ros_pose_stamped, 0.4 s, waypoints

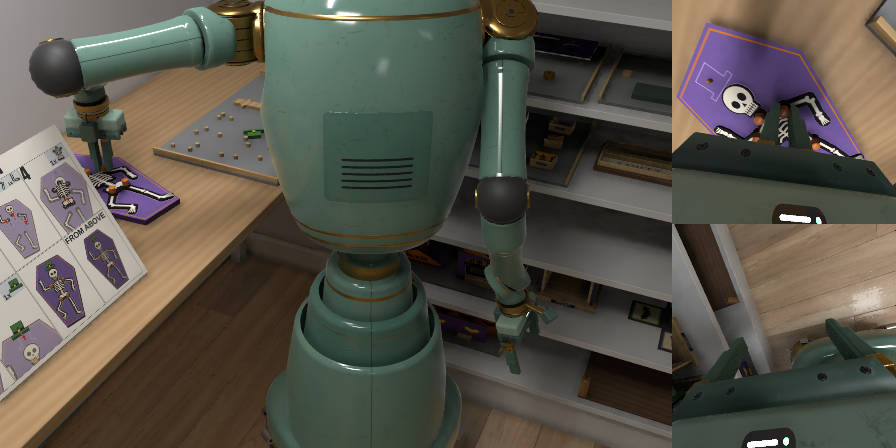R -29 -339 468, 0 -29 -96, -84 52 -16, 110. L 189 551 818, 1 0 -100, -15 -99 0, 13. Base. Camera -1276 98 1648, 83 -2 -56, -3 -100 0
right_pose: {position: {x: -0.0290, y: -0.3393, z: 0.4681}, orientation: {x: 0.473, y: -0.869, z: 0.130, w: 0.072}}
right_gripper: {position: 0.1100}
left_pose: {position: {x: 0.1889, y: 0.5514, z: 0.8181}, orientation: {x: -0.997, y: 0.074, z: -0.005, w: 0.001}}
left_gripper: {position: 0.0127}
base: {forward: 0.0000, left: 0.0000, turn_left: 0.000}

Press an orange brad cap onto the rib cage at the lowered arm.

right_pose: {position: {x: -0.0289, y: -0.3394, z: 0.4681}, orientation: {x: 0.473, y: -0.869, z: 0.130, w: 0.071}}
left_pose: {position: {x: 0.1886, y: 0.5505, z: 0.8115}, orientation: {x: -0.997, y: 0.074, z: -0.005, w: 0.001}}
left_gripper: {position: 0.0004}
base: {forward: 0.0001, left: 0.0001, turn_left: 0.000}
